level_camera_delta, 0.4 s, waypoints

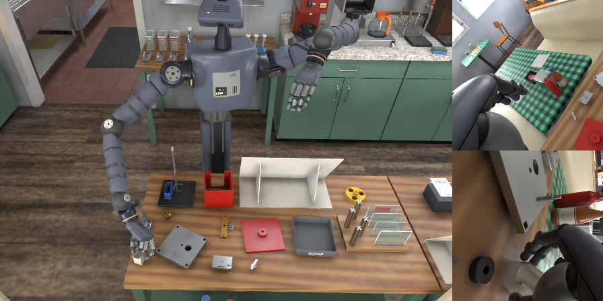R -320 1192 765, -16 82 -55, 96 0 -28, 43, tips 15 18 124, 24 76 125, 6 75 125, -10 40 66, -21 39 60. L 248 643 1009, -9 98 -15, 50 17 85, 96, tips 15 12 123, 21 -106 124, 4 -106 125, -13 -107 122, -28 -104 102. Base. Camera 2000, 1 65 76, 100 -1 0

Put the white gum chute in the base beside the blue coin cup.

R500500500500500500488t500506500i500493500m500492500l500500500 L500500500 B500500500
